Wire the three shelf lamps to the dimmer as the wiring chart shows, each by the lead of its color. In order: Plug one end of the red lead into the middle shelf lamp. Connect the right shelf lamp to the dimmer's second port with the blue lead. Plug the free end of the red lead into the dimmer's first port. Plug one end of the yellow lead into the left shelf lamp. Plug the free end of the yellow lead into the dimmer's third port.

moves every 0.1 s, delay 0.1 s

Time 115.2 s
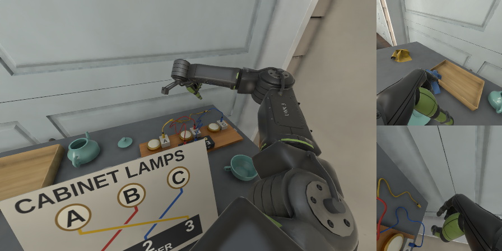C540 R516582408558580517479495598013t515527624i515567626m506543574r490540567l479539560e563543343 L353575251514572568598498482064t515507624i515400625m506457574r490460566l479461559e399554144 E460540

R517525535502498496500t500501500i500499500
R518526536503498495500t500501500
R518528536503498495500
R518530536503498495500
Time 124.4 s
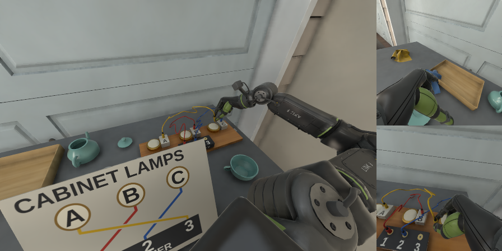C540 R532594373444582488478500598001t512534624i516555626m507546563r490544556l478542551e614568297 L352575251513572568598499482064t515507624i515400625m506457574r490460566l479461559e399554144 E460540

R484521486497500511500t502510497i502491497e502508491
R486524493498499507500t502508497i502492497e500506498
R490523498t502507498i501493498m500499502r500499501l501500501e499503502
R494520500m500499503r500499502l501499502
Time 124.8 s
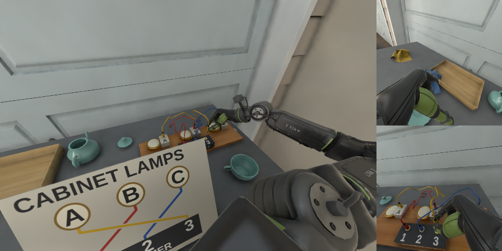C540 R525603367433572484478501597001t513534624i517556626m507546562r490544556l478542551e614570295 L352575251513572568598499482064t515507624i515400625m506457574r490460566l479461559e399554144 E460540

R497514501
R499508501r500499502
R500503500
hold
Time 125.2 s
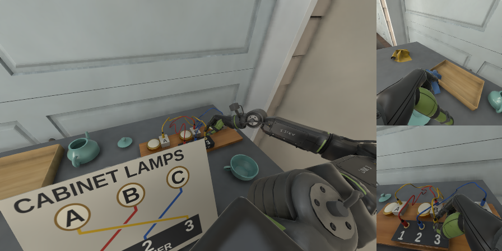C540 R524608367433572484478501597001t513534624i516556626m507545565r490542558l479541553e614570296 L352575251513572568598499482064t515507624i515400625m506457574r490460566l479461559e399554144 E460540

hold
hold
hold
hold
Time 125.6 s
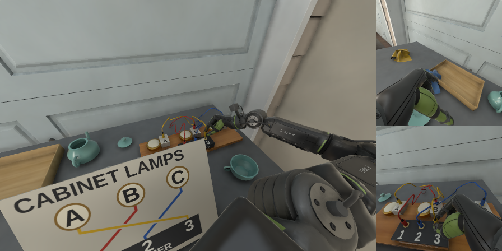C540 R524608367433572484478501597001t513534624i516556626m507545565r490542559l479541553e614570296 L352575251513572568598499482064t515507624i515400625m506457574r490460566l479461559e399554144 E460540

R499500501
hold
R499500501
hold
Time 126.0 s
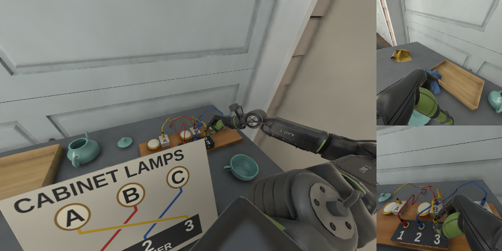C540 R524609367433572484478501597001t513534624i516556626m507545565r490542559l479541553e614570296 L352575251513572568598499482064t515507624i515400625m506457574r490460566l479461559e399554144 E460540

hold
R501501500
R502502500
hold
hold
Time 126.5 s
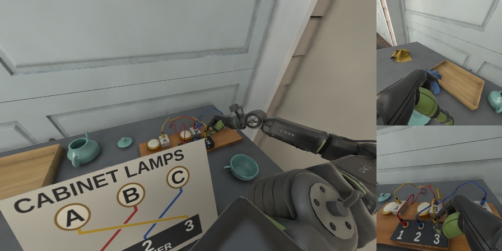C540 R524609367433572484478501597001t513534624i516556626m507545565r490542559l479541553e614570296 L352575251513572568598499482064t515507624i515400625m506457574r490460566l479461559e399554144 E460540

hold
R500501501
R500502500
R500503500
R500503500
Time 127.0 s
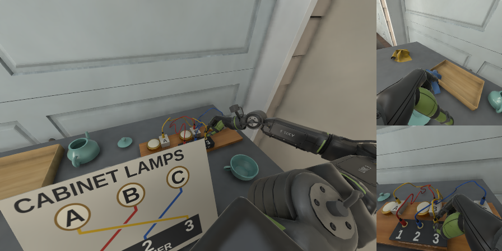C540 R524610367433572484478501597001t513534624i516556626m507545565r490542559l479541553e614570296 L352575251513572568598499482064t515507624i515400625m506457574r490460566l479461559e399554144 E460540

R500501501
hold
hold
R499502500t501508498i501491497m500500501l500500501
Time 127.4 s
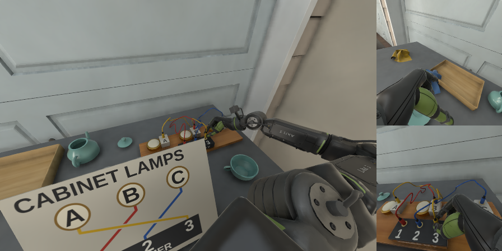C540 R524611367433572484478501597001t513534624i516556626m507545565r490542559l479541553e614570296 L352575251513572568598499482064t515507624i515400625m506457574r490460566l479461559e399554144 E460540

R499504500
R499505500m500500499r499500499l500501500
R499506500t500507498i501493498m500500499l500500499
R500506500t500503499i501498499r500500499
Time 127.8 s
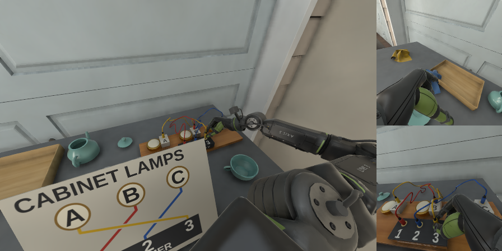C540 R524612367432572484478501597001t514534624i516555626m507545565r490542558l478541553e614569296 L352575251513572568598499482064t515507624i515400625m506457574r490460566l479461559e399554144 E460540

Rt500499500i500501500m500500501r501500501l500499500
Rt500497500i500503500l500500501
R499501501t500495500i499505500
Rt501493500i499510499m500499503r500500502l500500502
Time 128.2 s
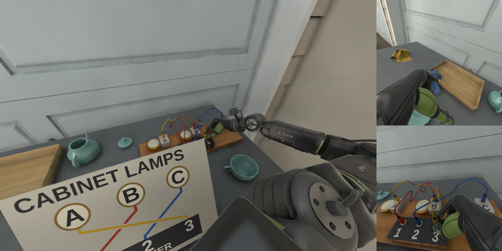C540 R524613367433572484478501597004t514532624i516558626m507545566r491542559l478540553e614569296 L352575251513572568598499482064t515507624i515400625m506457574r490460566l479461559e399554144 E460540

R499499500t501498500i499507499m500499505
Ri499503500m500499505r499500502
R500498500m500500505r499500502l500500502
R500495500i500499500m500500502
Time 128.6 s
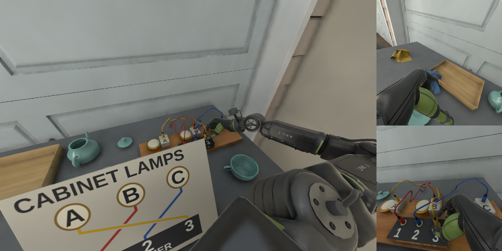C540 R524613367433572484478501597011t514528624i515565626m507543571r490542561l478540555e614569296 L352575251513572568598499482064t515507624i515400625m506457574r490460566l479461559e399554144 E460540

R499492500m499500502r500500502
R499490500r500500502l501500502
R500489500m500500501r500500502
R500492500
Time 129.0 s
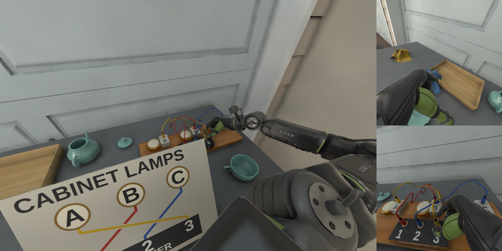C540 R524609367433572484478501597010t515529624i515564626m506543574r490542564l478540558e614569296 L352575251513572568598499482064t515507624i515400625m506457574r490460566l479461559e399554144 E460540

Rr500499501l500499501
Rr500499501
hold
Rt500505500i500496500r500499501l501500501
R498501500t501505499i501495499l501500500
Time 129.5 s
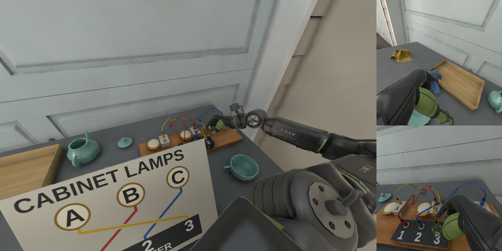C540 R524608367433572484478501597009t515530624i515564626m507543574r490540566l478539559e614569296 L352575251513572568598499482064t515507624i515400625m506457574r490460566l479461559e399554144 E460540

R496501500t500504500i500495500
Rt500504500i500495500
R498500500
Rt500504500
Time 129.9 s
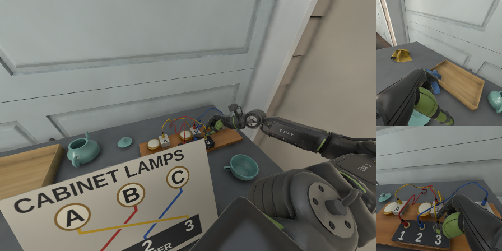C540 R523609367433572484478501597000t515535624i516557626m506543574r490540566l479539559e614569297 L352575251513572568598499482064t515507624i515400625m506457574r490460566l479461559e399554144 E460540

Rt501504499i501495499
Rt501510496i502489496m500500497r500500497l500500498
Rt501513495i502486494
Ri502487495m500500497r500500497l501500497
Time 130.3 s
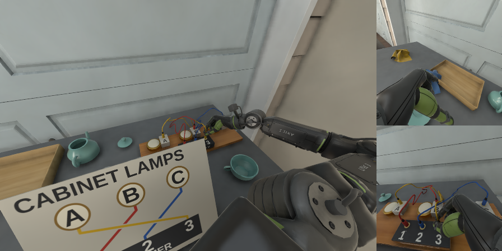C540 R523609367433572484478501597000t515538623i517553624m507543572r490540564l479539558e614568297 L352575251513572568598499482064t515507624i515400625m506457574r490460566l479461559e399554144 E460540

Rt501512496m500500497r500500497
R500501501t501507498i501494498m500500497r500500497l501501498e500504499
R501503501t501504499i501497499m500500497r500500497l500500498
R502505501t500504499i500497499m500500497r500500497l500500498
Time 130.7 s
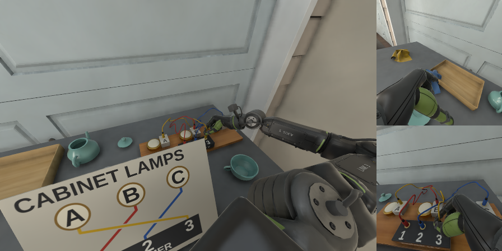C540 R523609367432572484478501597000t516540623i517550624m507543568r490540561l479540555e614569297 L352575251513572568598499482064t515507624i515400625m506457574r490460566l479461559e399554144 E460540

R502508500t500506498i501496498m500500497l500500498
R502511500t500507498i501495498m500500497r500501498l500501498
R503513501t499508497i501494497r500501498
R503514501t498510496i501492497m500501498l500501499
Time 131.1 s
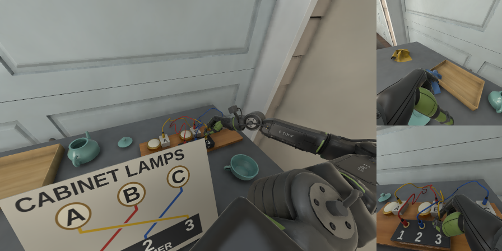C540 R523611367432572484478500597000t519540623i518549623m507544564r490540558l479540552e614569297 L353575251513572568598499482064t515507624i515400625m506457574r490460566l479461559e399554144 E460540

R504514501t498513495i501490496r500501499l500501499
hold
R506506502t496511496m500501499r500501499
Rt496510496i502491496r499501499
R506506502t495509497i501492497r499501499
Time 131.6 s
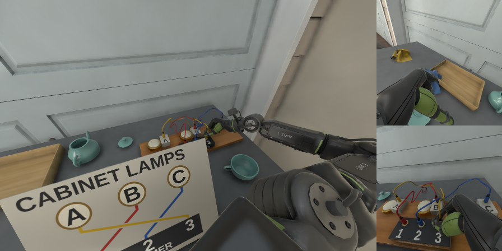C540 R523613367432572484477500597000t522540623i517550624m507545563r490542556l478542551e614569298 L353575252514572568598498482064t515507624i515400625m506457574r490460566l479461559e399554144 E460540

Rt495508497i501493497r500502499
Rt495507497i501494497
Rt496505498i501495498r500501500
R503503501t498502500i500498500r500499500
R501501501t500499500i500501500
R501498501t500497500i500503500
R501495501t499496500i499505500
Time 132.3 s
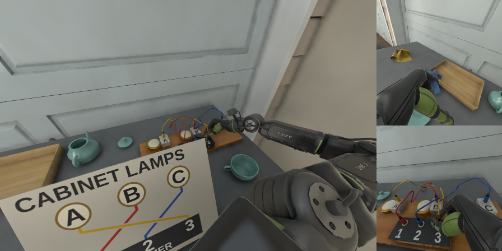C540 R523613367433572484478501597000t522538624i517552624m507545563r490542556l478542551e614569298 L353575251513572568598499482064t515507624i515400625m506457574r490460566l479461559e399554144 E460540

R501492500t496492500i498511500m500499505r499500503l500499501
R502491500t494491500i498511500m500499504r500499503l501498505
R502491500t494494501i499507501m500500505r500498507l500499504
R501492500t497499501m500500502r500500504l500499503
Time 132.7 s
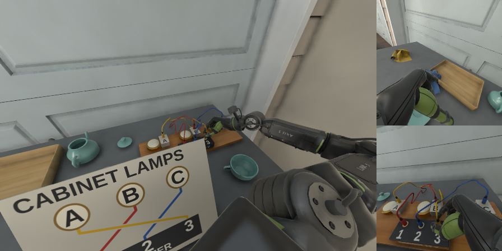C540 R523610367433572484478501597010t517529624i515563625m507544567r490541559l479540554e614569296 L352575251513572568598499482064t515507624i515400625m506457574r490460566l479461559e399554144 E460540

R500495500m500498505r500500503l500500502
Ri500499500r500500502
Rm500499504r500500502l501500502
Rt499501500r500500502
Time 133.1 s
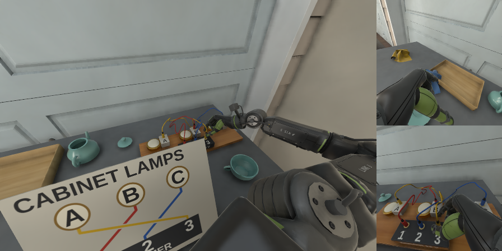C540 R524608367433572484478501597009t516529625i515564625m507542572r490541564l478540557e614569296 L352575251513572568598499482064t515507624i515400625m506457574r490460566l479461559e399554144 E460540

Rt499505500i500496500m499501502r500499502l501499502
R501499501t500506499i501495499l500500501
R503499502t500505500i500495500r500500501l500500501
Rt500505500i500496500
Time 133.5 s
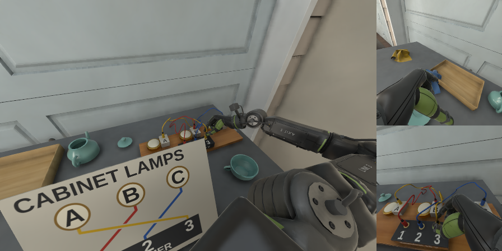C540 R524608367433572484478501597002t515534624i516560625m506543574r490540566l479539559e614569296 L352575251513572568598499482064t515507624i515400625m506457574r490460566l479461559e399554144 E460540

Ri500496500
R500499500t500504499i501496499
Rt501509497i502492497m500500498r500500498l500500498
Rt501513495i502488495m500500497r500500497l501500497
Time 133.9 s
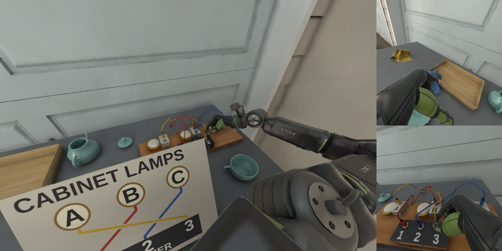C540 R525608367433572484478501597000t515538624i517555625m506543574r490540566l479539559e614569296 L352575251513572568598499482064t515507624i515400625m506457574r490460566l479461559e399554144 E460540

Rt501515494i502486494m500500497r500500497
R499501500t501515494m500500497r500500497l501501497
R499503500m500500497r500500497e500504499
R499506500m500500497r500500497l500500498
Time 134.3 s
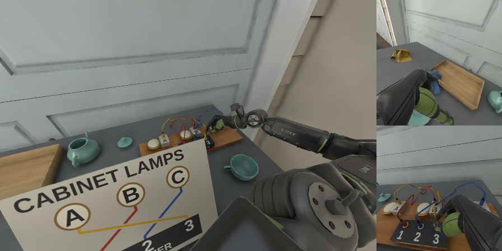C540 R524608367432572484478501597000t515539624i516554624m506544570r490540561l479540555e614569296 L352575251513572568598499482064t515507624i515400625m506457574r490460566l479461559e399554144 E460540

R499509500m500500497r500500497l500500498
R500512501t501513496i502488496m500500497l500500498
R500514501t499506498i501495499m500500497r500501498l500501498
R500515500499500499500t498503499i500499500m500500499r499502499l500501500
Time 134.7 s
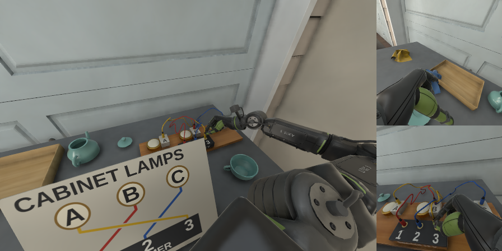C540 R524610368432571485478500598000t518541623i517551624m506544566r490540558l479540553e614570296 L352575251513572568598499482064t515507624i515400625m506457574r490460566l479461559e398554145 E460540

R500516500i500499500m500500501r499501501l500500501
hold
R500514499m500500502r500500502l500499502
hold
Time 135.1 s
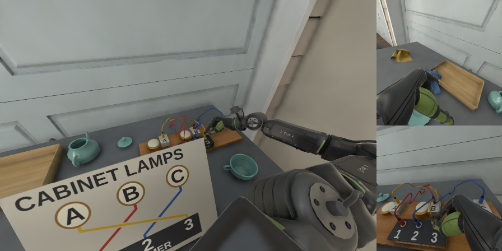C540 R525611368431571485478500598000t523541623i517552624m506544567r490541560l478540554e614570297 L352575252513572568598499482064t515507624i515400625m506457574r490460566l479461559e398554145 E460540

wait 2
R497511500
R497512499
R497513499
R496514499
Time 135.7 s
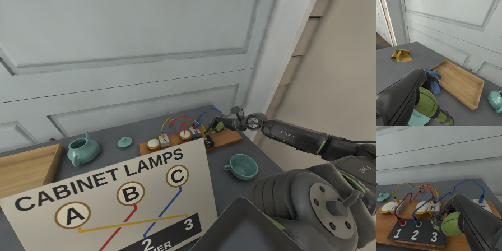C540 R525611368431571485478500598000t524542622i517552624m506544568r490541560l478540555e614570297 L352575252513572568598499482064t515507624i515400625m506457574r490460566l479461559e398554145 E460540

R496514499
R496514498t492504499i501496498
R496514499
Rt491503500i500498499
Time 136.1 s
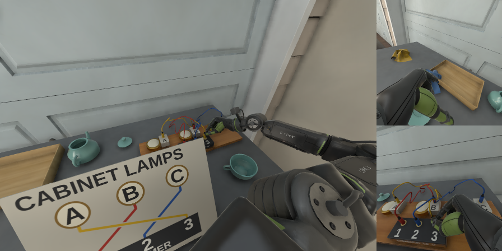C540 R525611368431571485478500598000t525542622i517553624m506544568r490541560l478540555e614570297 L352575252513572568598499482064t515507624i515400625m506457574r490460566l479461559e397554146 E460540

hold
hold
R497510500t495501500i500499500
R498505500t500500499
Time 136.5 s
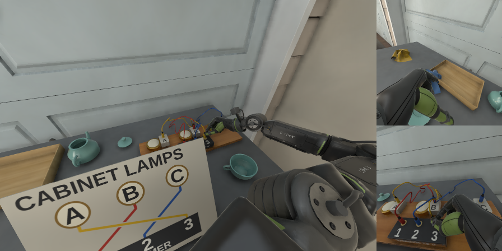C540 R525611368431571485478500598000t525542622i517553624m506544568r490541560l478540555e614570297 L352575252513572568598499482064t515507624i515400625m506457574r490460566l479461559e397554146 E460540

R498502501t500498500i500502500
R497498501t500496500i500504500
R495495500t499496500i499506500
R494494500t500497500
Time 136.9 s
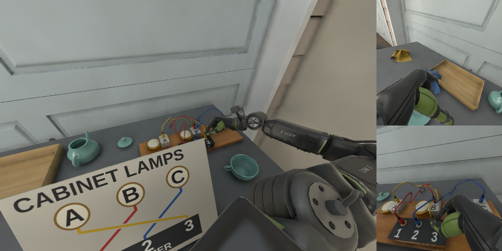C540 R525610367432572484478501598000t524537622i517556624m506544568r490541560l478540555e614569295 L352575251513572568598499482064t515507624i515400625m506457574r490460566l479461559e398554144 E460540

R494494500t501499500
R496494500
R498496500t497498501i500503501m500500502r500500502l500500502
Rt494496501i500505501m500499503
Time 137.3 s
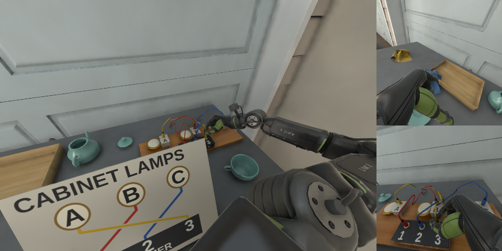C540 R523608367433572484478501598001t524535623i516558624m506544569r490541561l478540555e614568296 L352575251513572568598499482064t515507624i515400625m506457574r490460566l479461559e399554144 E460540

Rt493495501i499505501m500499504r500500502
Rt494496501m500499503r500500502l501500502
Rt496501501i500498501m500500503r500499504l501499503
R500500501t498503500i500497500r500499502
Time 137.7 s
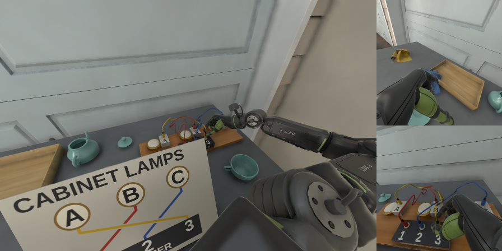C540 R523608367433572484478501598007t516531624i515563625m506543573r490541564l479539558e614568296 L352575251513572568598499482064t515507624i515400625m506457574r490460566l479461559e399554144 E460540

R501500501t499504500i500497500r500499502
R501500501t499504500i500495500
R501500500
Ri501498500e500504498
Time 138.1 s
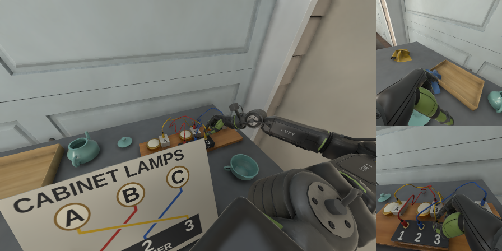C540 R524608367432572484478501598000t515536624i516557626m506543574r490540566l479539560e614568296 L352575251513572568598499482064t515507624i515400625m506457574r490460566l479461559e399554144 E460540

R500500500t500505498i501494498m500500499r500500499l500500499
Rt501512497i502488496m500500497r500500497l501500498
Rt502516494i503484493l501500497
Rm500500497r500500497
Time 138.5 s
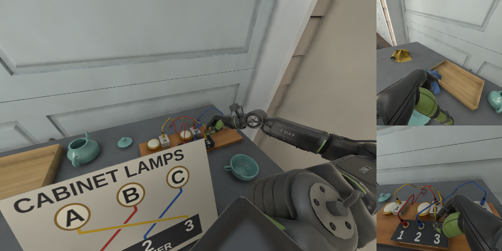C540 R524609367433572484478501598000t515538624i517555625m506543572r490540564l479539558e614570296 L352575251513572568598499482064t515507624i515400625m506457574r490460566l479461559e399554144 E460540

Ri502485494m500500497r500500497l501500497
Rt501515495m500500497r500500497
Rm500500497r500500497l500501498
R500501501m500500497r500501497l500500498
R500503501
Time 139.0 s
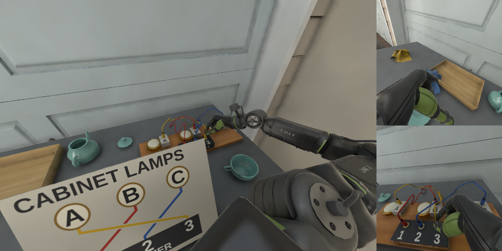C540 R524608367432572484478501598000t515539624i516554625m506543567r490540560l479539554e614570296 L352575251513572568598499482064t515507624i515400625m506457574r490460566l479461559e399554144 E460540

R501504500t501513495i502487495m500500497r500501498l500501498
R501504500t501511496i502489496r500501498
Rt501510497i502490497m500501498
R500504500t501509497i502491497m500501498r500501499l500501499
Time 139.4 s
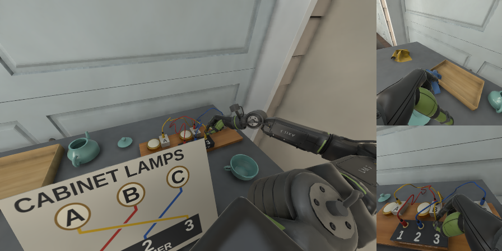C540 R524609367432572484478501598000t516538624i516554625m506544564r490541557l479540552e614570296 L352575251513572568598499482064t515507624i515400625m506457574r490460566l479461559e399554144 E460540

Rt500509497i501491497
Rt499508498i500493498m500501499r499501499l500501499
Rt499506498i500494498m500500501l500501500
R500505500t499505498i501495498m500500502r500500501l500500501
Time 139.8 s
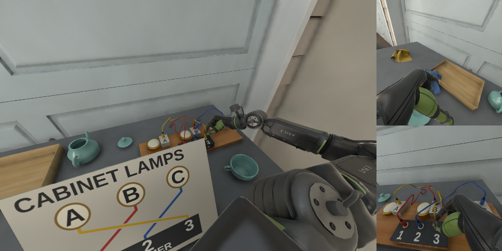C540 R524609367432572484478501598000t516538624i516555626m506545563r490542556l478541551e614570296 L352575251513572568598499482064t515507624i515400625m506457574r490460566l479461559e399554144 E460540

R500506500t499504499i501496499m500499503r500500502l501499502
R500508499t499504499i501497499m500499503r500499503l501499503
R500509499t499507498i501493498
R500510499i500494498m500500501r500500501l500500501
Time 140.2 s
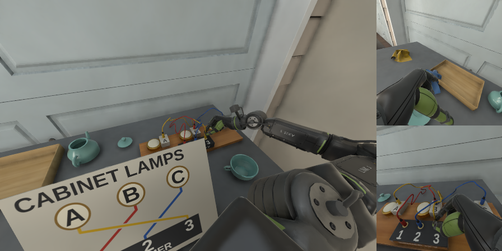C540 R524610367432572484478500598000t518537624i517554625m506544566r490541559l479541554e614570296 L352575251513572568598499482064t515507624i515400625m506457574r490460566l479461559e399554144 E460540

R500510500t498506498i500495498
Ri500496499
Rt498505499m500500501
R500509499t498508498i501494498
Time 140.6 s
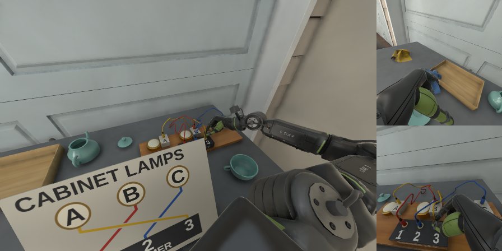C540 R524610368432571485478500598000t518537624i516554625m506544567r490542560l478541554e614570296 L352575252513572568598499482064t515507624i515400625m506457574r490460566l479461559e398554145 E460540

Rt498507498m500500499r500500499
Rt497505499i500497499m500500499
R500511499t497504499i500498499m500500501r500500501
R500513499m500500502l501499501
